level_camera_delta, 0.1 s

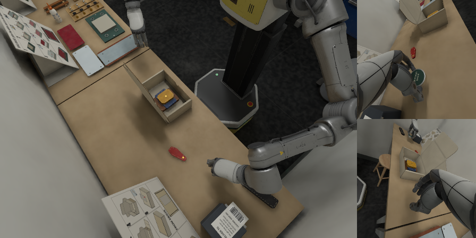R -210 710 747, 0 100 0, 12 0 -99, 31, tips 15 27 134, 25 74 136, 7 74 135, -11 74 131. L 129 797 121, -1 100 0, 93 1 -37, 30, tips 14 -18 125, 17 -81 124, 7 -47 73, -11 -44 65. Base. Camera 1654, -5 91 40, 100 5 0

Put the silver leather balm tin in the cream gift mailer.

R500500499500500500501t500500500i500500500 L500500499500500500485t501485497i502514496m500500497r500499497 B500500500
